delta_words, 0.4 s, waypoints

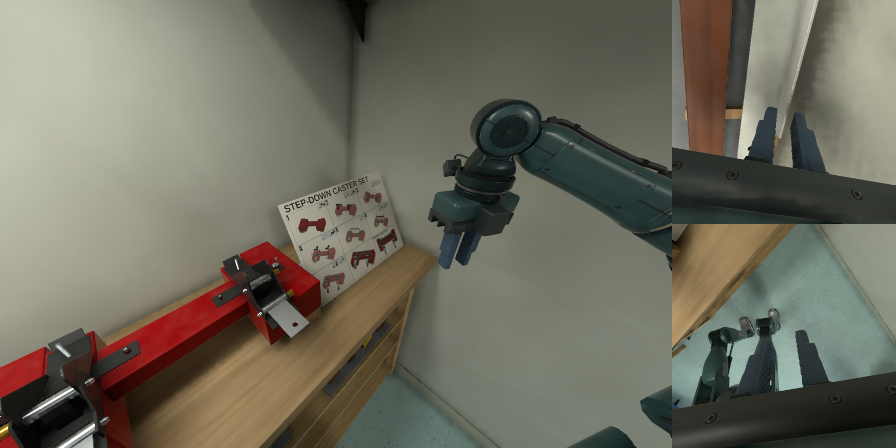R 203 249 299, -1 100 1, 96 0 27, 26. L -807 453 22, -31 90 30, -64 -43 64, 17. Base. Head -15 31. Camera 519, 0 52 86, 100 0 0

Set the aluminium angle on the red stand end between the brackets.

R right 0 L left 6 down 17 away 6 ccw 1 close 17 B500500500
